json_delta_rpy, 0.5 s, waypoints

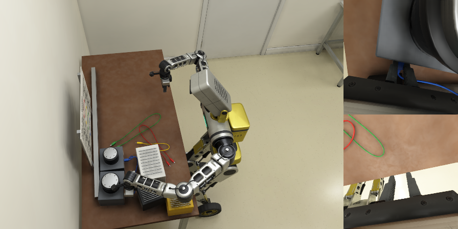R 286 -393 191, -1 0 -100, 2 -100 0, 27. L 583 252 60, 13 -1 -99, -9 -100 -1, 14. Base. Camera 508 894 1704, -13 -57 -81, -99 16 5

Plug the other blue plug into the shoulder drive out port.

{"right": {"position": {"x": 0.3, "y": -0.1, "z": -0.1}}, "left": {"position": {"x": 5.6, "y": -0.6, "z": -0.2}, "rotation": {"roll": 0.1, "pitch": 0.2, "yaw": 0.1}, "grip": 0.00}}
